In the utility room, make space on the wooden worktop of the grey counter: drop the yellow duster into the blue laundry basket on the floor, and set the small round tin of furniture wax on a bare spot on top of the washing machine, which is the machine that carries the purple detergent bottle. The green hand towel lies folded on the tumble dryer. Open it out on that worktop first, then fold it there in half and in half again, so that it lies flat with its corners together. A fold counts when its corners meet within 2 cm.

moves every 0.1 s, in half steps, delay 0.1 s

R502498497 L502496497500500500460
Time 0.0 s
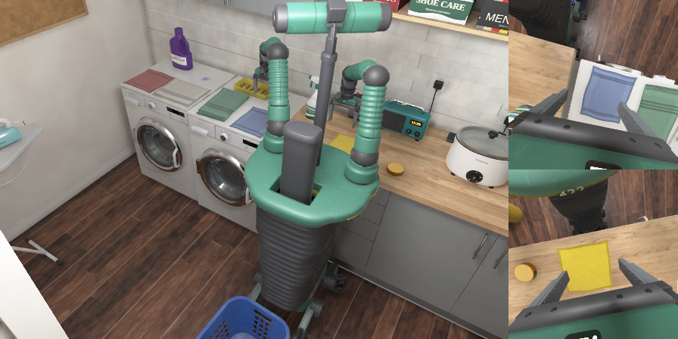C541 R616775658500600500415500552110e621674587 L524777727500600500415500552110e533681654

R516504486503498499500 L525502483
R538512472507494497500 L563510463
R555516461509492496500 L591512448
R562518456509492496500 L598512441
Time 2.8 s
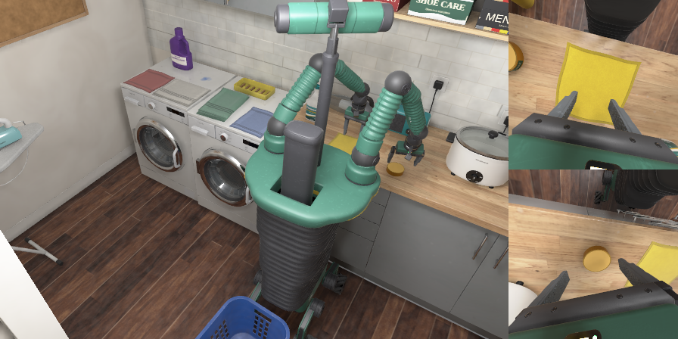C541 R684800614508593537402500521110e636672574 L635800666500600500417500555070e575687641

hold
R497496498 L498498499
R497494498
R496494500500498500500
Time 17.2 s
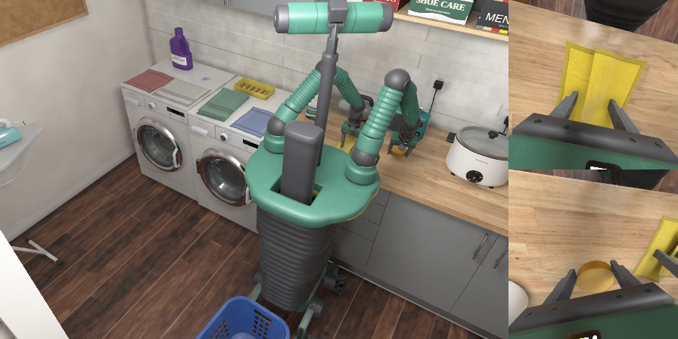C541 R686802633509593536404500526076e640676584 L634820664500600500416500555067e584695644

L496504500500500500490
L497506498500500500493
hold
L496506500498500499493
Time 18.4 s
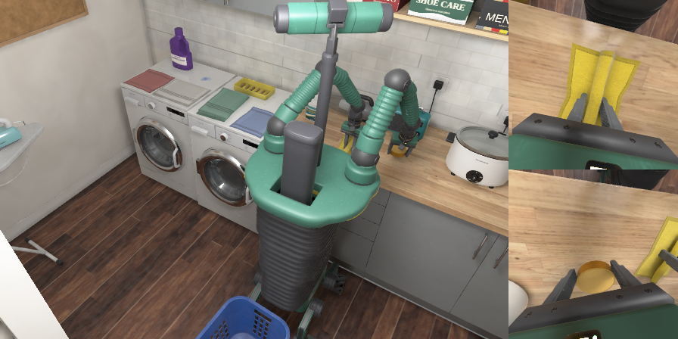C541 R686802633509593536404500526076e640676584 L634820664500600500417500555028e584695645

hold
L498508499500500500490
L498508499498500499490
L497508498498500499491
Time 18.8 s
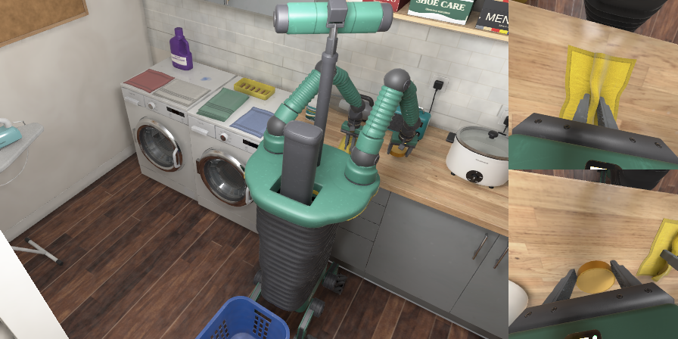C541 R686802633509593536404500526076e640676584 L634820665500600501417500555018e584695644

L497506498500500500491
L497506498500500500492
L497506498500500500492
L497506498500500500492
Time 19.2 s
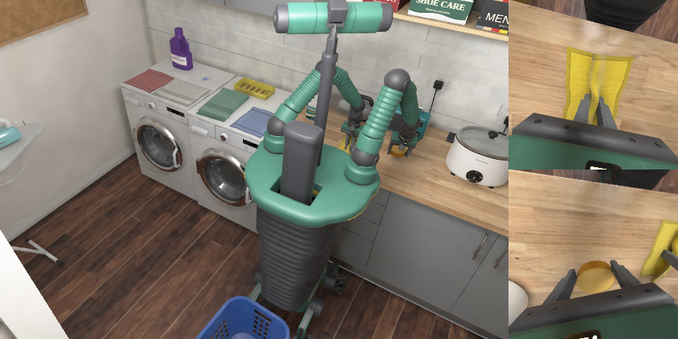C541 R686802633509593536404500526076e640676584 L634820665500600500417500555016e584695644

hold
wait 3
R498498499500500500510 L497474498
R497496501 L496444500
R493492503 L488426504498500499495
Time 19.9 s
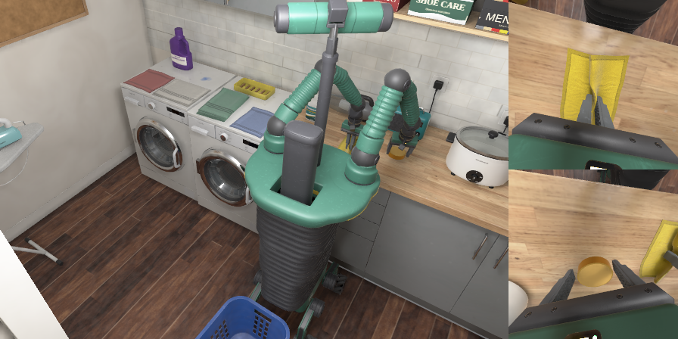C541 R686802633509593536404499526086e640676584 L634817665500600501417500555006e583694644

R487486506 L477424507
R475478513500506500500 L461428518
R467470519500510500490 L444432529499498502500
R463464526501512498500 L430436537
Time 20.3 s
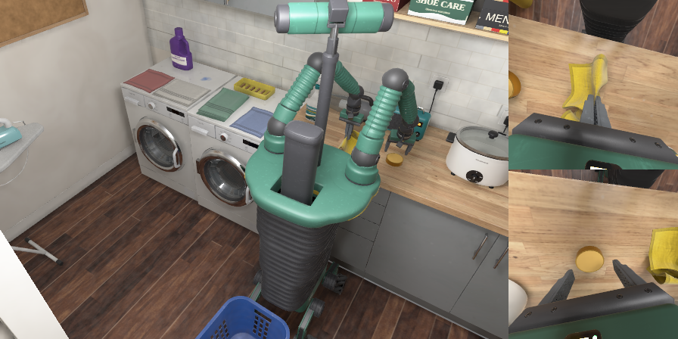C541 R683799635510593536404499529086e637675583 L629802667501600500417501555003e574686641

R459462529500514500500 L423438541
R458460530500514500500 L420438542500498500500
R458458530500512500500 L420438542
R459458529500512500500 L423438541
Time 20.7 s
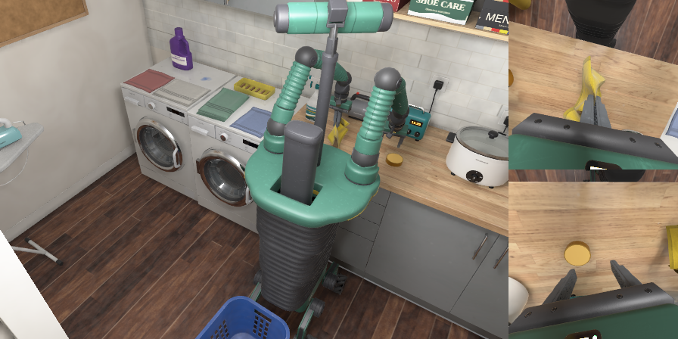C541 R675792642514593535407500538076e628672579 L613789676501600500416501554003e560678638

R459460529500514500500 L423438541501498503500
R459460529500514500500 L422438543
R459460529500514500500 L422440543
R457460528500512500500 L422440543500498500500
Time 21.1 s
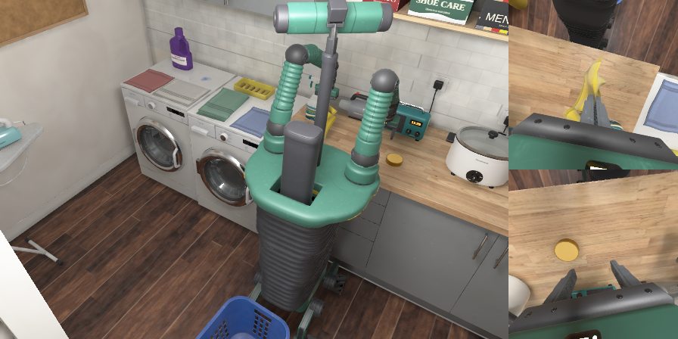C541 R666783648517593533411500546076e624671574 L596776686500600500415500553003e550674633

R461462525500512500500 L428442540
R476474516500508500500 L455462524
L484486507
hold
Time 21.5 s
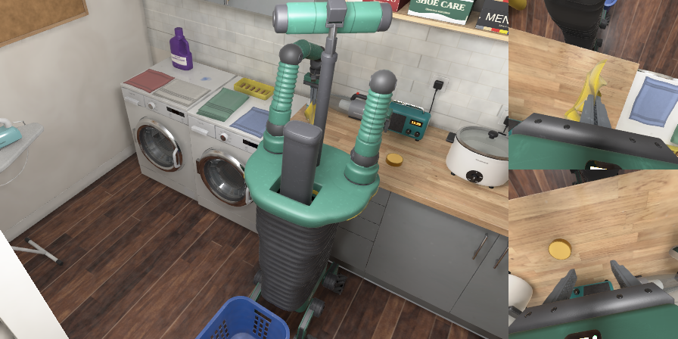C541 R660777653520593532415501552076e622670571 L584767693501600500415501553003e544672630

hold
R499498497
hold
L498496496
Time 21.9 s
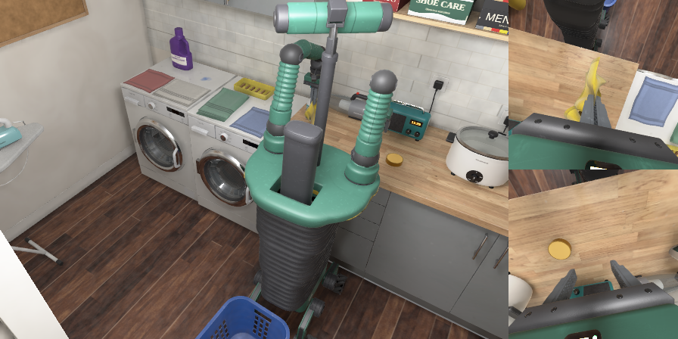C541 R660778653520593532415500552076e622670571 L585767693500600500415500553003e544672630

L498494496
hold
hold
L499498497
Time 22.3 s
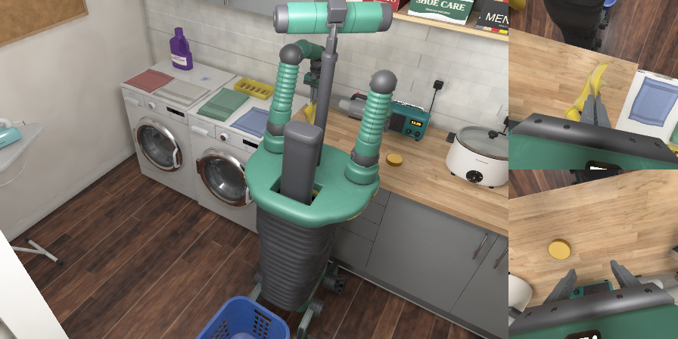C541 R660777653520593532415500552076e622670571 L584766692500600500415500553003e544672630

hold
hold
hold
hold
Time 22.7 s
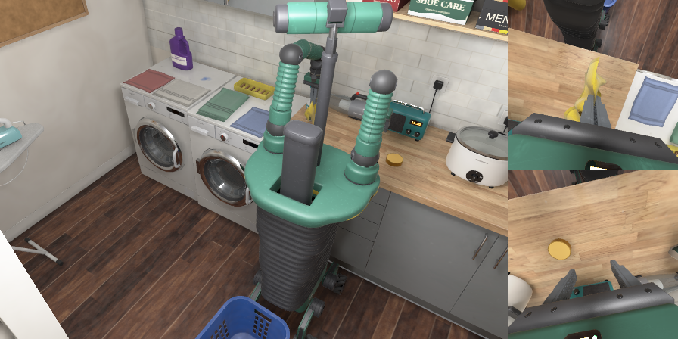C541 R660777653520593532415500552076e622670571 L584767692500600500415500553003e544672630

hold
hold
hold
hold
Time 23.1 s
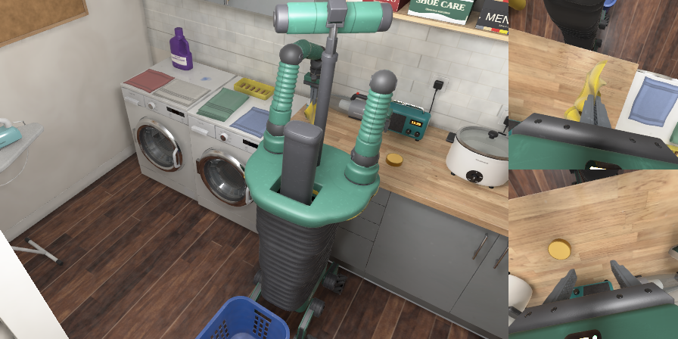C541 R660777653520593532415500552076e622670571 L584767692500600500415500553003e544672630

hold
hold
hold
hold
